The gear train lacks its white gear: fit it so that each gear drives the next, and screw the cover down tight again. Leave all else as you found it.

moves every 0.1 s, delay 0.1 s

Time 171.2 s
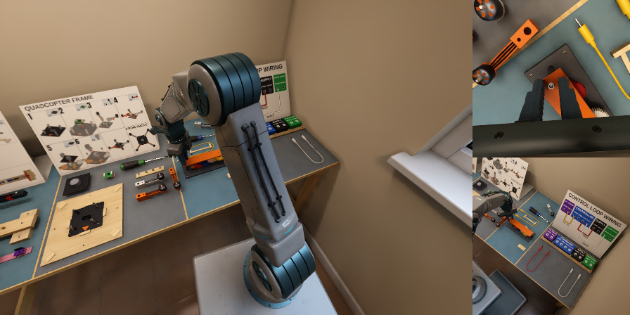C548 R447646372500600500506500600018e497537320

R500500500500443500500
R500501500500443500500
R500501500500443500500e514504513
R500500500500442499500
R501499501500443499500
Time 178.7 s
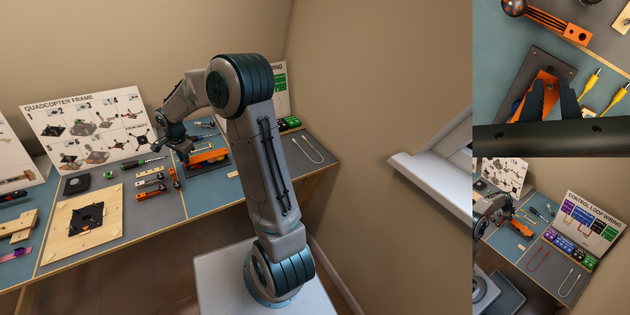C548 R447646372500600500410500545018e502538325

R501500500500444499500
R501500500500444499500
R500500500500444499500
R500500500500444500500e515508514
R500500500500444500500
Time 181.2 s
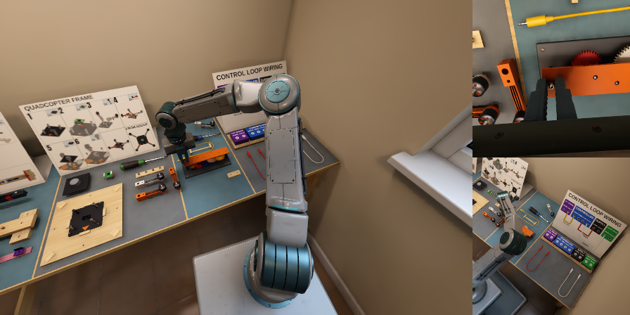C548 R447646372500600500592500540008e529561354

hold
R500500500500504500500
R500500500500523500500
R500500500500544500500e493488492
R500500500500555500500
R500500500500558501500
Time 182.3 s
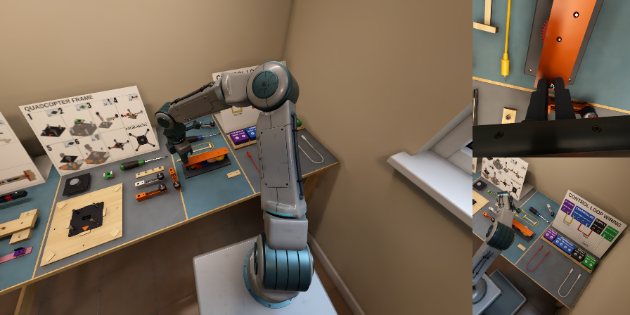C548 R447646372501600500559499420008e521550344

R499500500500558501500
R499500500500558501500
R499500501500558500500e487491487
R499500501500558500500
R499500501500558501500
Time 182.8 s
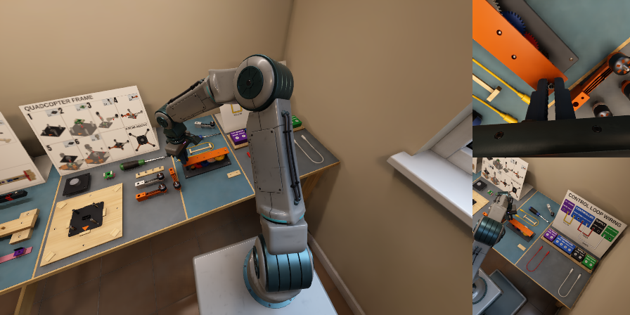C548 R447646372501600499461500408008e514543336

R499500501500558501500
R499500501500559501500
R499500501500559500500e488494488
R499500501501558500500
R499500501500558500500
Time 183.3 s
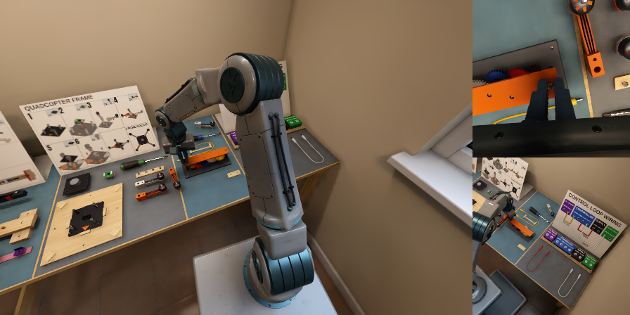C548 R447646372500600499401500487008e507540330

R499500501500558501500
R499500501501558501500
R499500500501558500500
R500500500500558500500e490497491
R500500500500558501500
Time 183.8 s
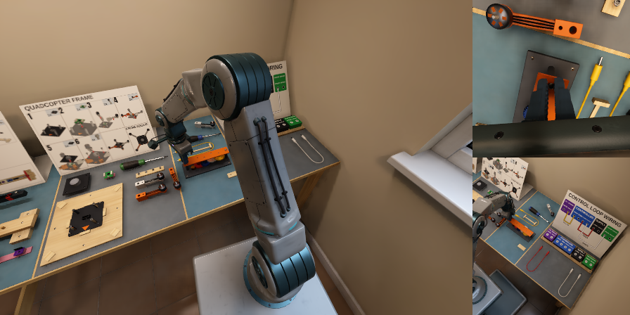C548 R447646372500600499439501579008e500537323

R500500500500558501500
R500500500500554500500
R500500500500535500500
R500500500500514500500
hold
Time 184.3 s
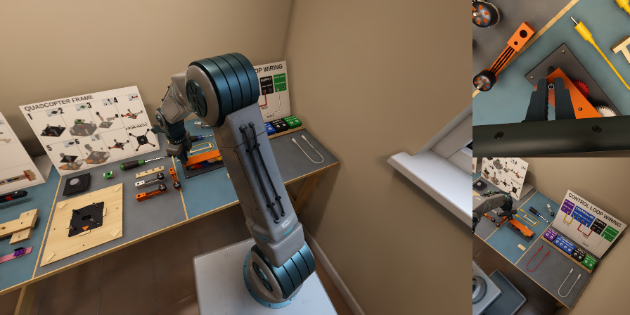C548 R447647372500600500525500597008e495537319

hold
R500500500500477500510
R500500500500454499500
R500500500500442499500e513502512
R500500500500442500500
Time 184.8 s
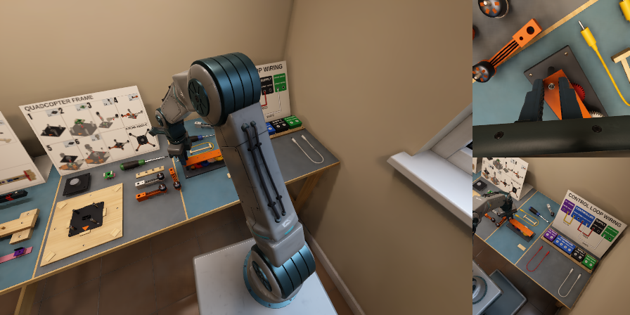C548 R447647372500600500497500600018e497537320

R501500500500442500500
R500500500500442500500
R499500500500441500500
R500500501500441500500e514505513
R501500500500442499500
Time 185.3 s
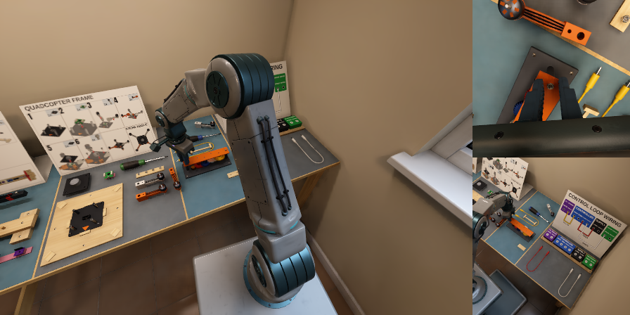C548 R447647372500600499412500548018e503538326

R501500500500442499500
R500500500500442500500
R500500500500442500500e515507514
R500500500500442500500
R500500500500442499500
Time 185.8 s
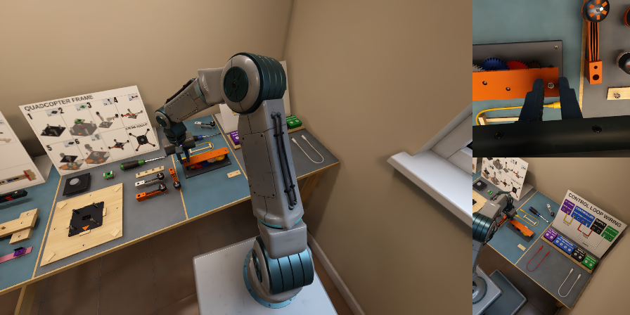C548 R447646372500600499414500449018e510541332

R500500500500442499500
R500500500500442500500e515510515
R501500500500442500500
R501500500500442500500
R499501500500442500500e514514516
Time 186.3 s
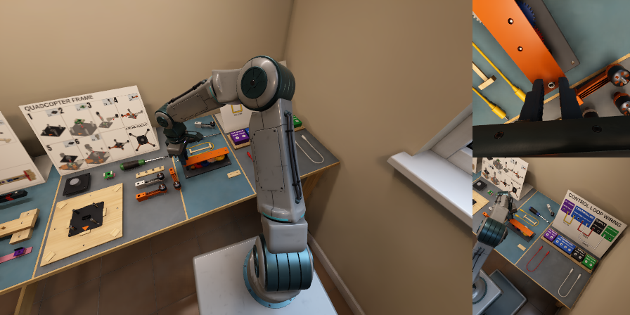C548 R447646372500600499501499400018e517546339

R500501501501442500500
R501500501501442500500
R500500499500442499500e513517516
R500500500500442499500
R500501501500442500500
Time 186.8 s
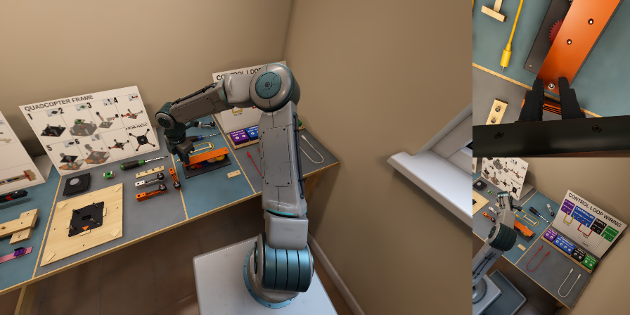C548 R447647372501600500591499459018e525555349

R500500500500442500500e512519514
R500500499500446500500
R500500500500465500500
R500500500501486500500
hold
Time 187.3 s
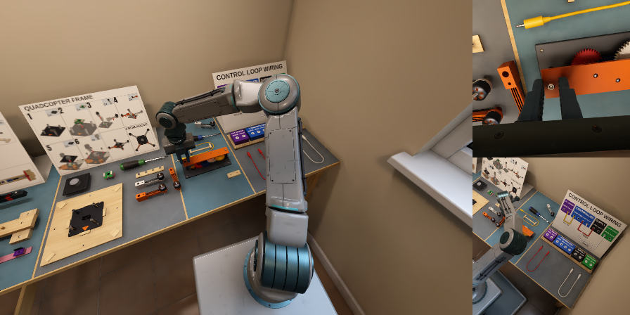C548 R447646372500600499593500538018e529562354

R500500500500500500500
hold
R500500500500500500483
hold
hold
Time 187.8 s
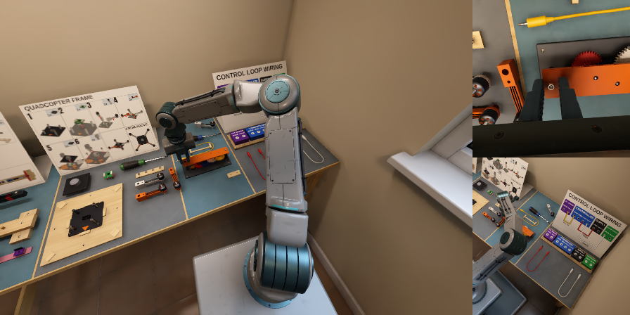C548 R447647372500600500592500540010e529562354

hold
R500500500500512500500
R500500500500534500500e495491494
R500500500500551500500
R500500500499557500500
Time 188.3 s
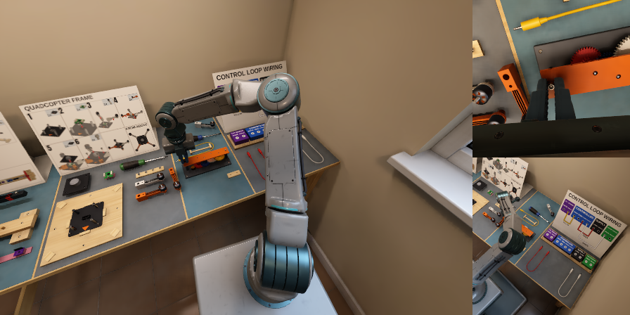C548 R447647372500600500598500520008e528560353

R500500500500558501500
R499500500500558501500e489483486
R499500500500557500500
R499500500500557500500
R499500500500557500500
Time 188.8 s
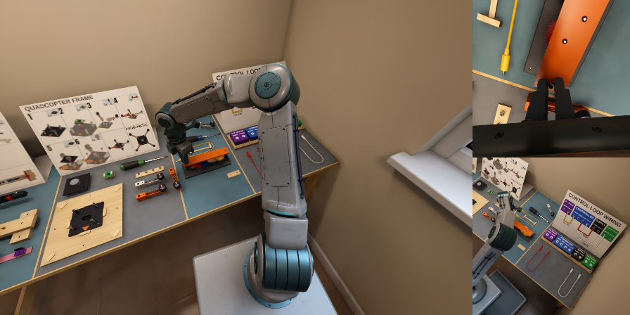C548 R447647372500600500568499427008e522551345

R499500500500558501500e487488486
R499500500500558501500
R498500500500557501500
R498500501500557500500
R498500501500557500500
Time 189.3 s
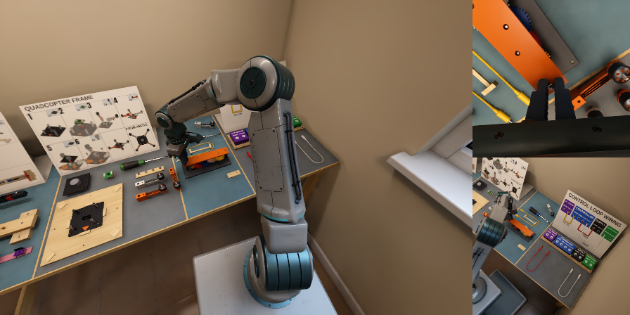C548 R447647372500600499473499404008e515544338

R498500501501558501500e488493487
R498500501501558501500
R499500501500557501500
R499500501500557501500
R499500501501558501500
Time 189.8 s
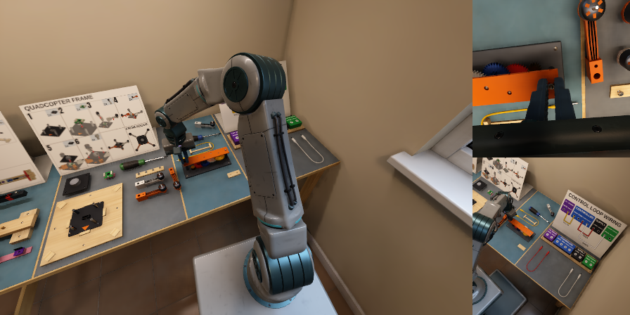C548 R447646372500600499404500473008e508540331

R499500501500558500500
R499500501500557500500
R499500501500557500500e489497491
R500500501501558500500
R500500501500558501500
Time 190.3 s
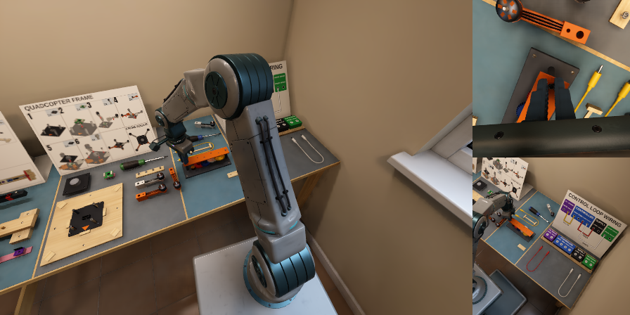C548 R447647372500600499427501569008e501538325

R500500501500557501500
R500500500500557500500
R500500500500545499500
R500500500500524500500
hold
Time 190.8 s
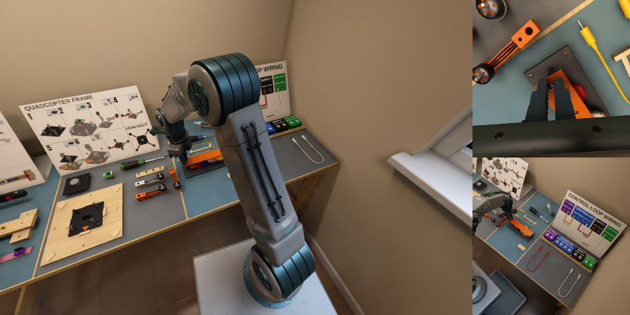C548 R447647372500600499515501599008e496537319

hold
R500500500500477499510
R500500500501454499500e511501510
R501500500501443500500
R501500500500442500500
